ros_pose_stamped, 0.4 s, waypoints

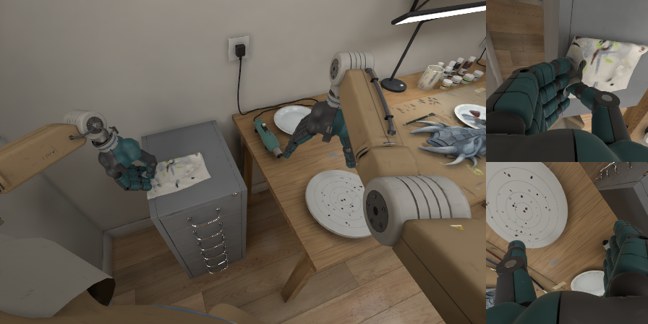R 639 24 164, 0 0 -100, 0 100 0, 156, tips 0 -96 181, 43 93 184, 14 93 184, -14 93 184, -43 93 184. L 398 552 41, 20 -17 -97, 75 -61 26, 0, tips 0 13 180, 43 -5 184, 14 -5 184, -14 -5 184, -43 -5 184. Camera 95 38 678, 60 27 -76, 42 -91 0
right_pose: {position: {x: 0.6393, y: 0.0243, z: 0.1636}, orientation: {x: -0.001, y: -1.000, z: 0.001, w: 0.002}}
right_gripper: {position: 0.1564}
right_thumb: {thumb_x: 0.0000, thumb_y: -0.0958, thumb_z: 0.1806}
right_index: {index_x: 0.0427, index_y: 0.0929, index_z: 0.1837}
right_middle: {middle_x: 0.0142, middle_y: 0.0929, middle_z: 0.1837}
right_ring: {ring_x: -0.0142, ring_y: 0.0929, ring_z: 0.1837}
right_little: {little_x: -0.0427, little_y: 0.0929, little_z: 0.1837}
left_pose: {position: {x: 0.3983, y: 0.5524, z: 0.0408}, orientation: {x: 0.894, y: 0.428, z: 0.055, w: 0.119}}
left_gripper: {position: 0.0000}
left_thumb: {thumb_x: 0.0000, thumb_y: 0.0135, thumb_z: 0.1803}
left_index: {index_x: 0.0427, index_y: -0.0050, index_z: 0.1836}
left_middle: {middle_x: 0.0142, middle_y: -0.0051, middle_z: 0.1836}
left_ring: {ring_x: -0.0142, ring_y: -0.0050, ring_z: 0.1836}
left_little: {little_x: -0.0427, little_y: -0.0050, little_z: 0.1835}

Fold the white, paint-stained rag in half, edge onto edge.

right_pose: {position: {x: 0.6386, y: 0.0243, z: 0.1642}, orientation: {x: -0.001, y: -1.000, z: 0.001, w: 0.002}}
left_pose: {position: {x: 0.3796, y: 0.5737, z: 0.0340}, orientation: {x: 0.892, y: 0.424, z: 0.068, w: 0.139}}
left_gripper: {position: 0.0004}
left_thumb: {thumb_x: 0.0000, thumb_y: -0.0104, thumb_z: 0.1683}
left_index: {index_x: 0.0427, index_y: 0.0049, index_z: 0.1787}
left_middle: {middle_x: 0.0142, middle_y: 0.0059, middle_z: 0.1786}
left_ring: {ring_x: -0.0142, ring_y: 0.0060, ring_z: 0.1786}
left_little: {little_x: -0.0427, little_y: 0.0049, little_z: 0.1787}
